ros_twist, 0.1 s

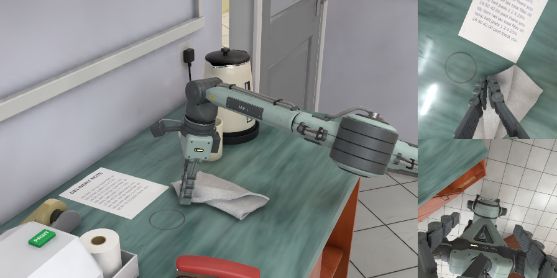R 332 27 259, 0 0 -100, 0 -100 0, 116. L 336 724 22, 8 17 -98, 99 -15 6, 3. Camera -591 962 614, 86 -27 -43, -30 -95 -1

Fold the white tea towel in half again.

right_twist: {linear: {x: 0.000, y: 0.000, z: 0.000}, angular: {x: 0.00, y: 0.00, z: 0.00}}
right_gripper: {position: 0.116}
left_twist: {linear: {x: 0.009, y: 0.005, z: 0.022}, angular: {x: 0.00, y: 0.00, z: 0.00}}
left_gripper: {position: 0.000}
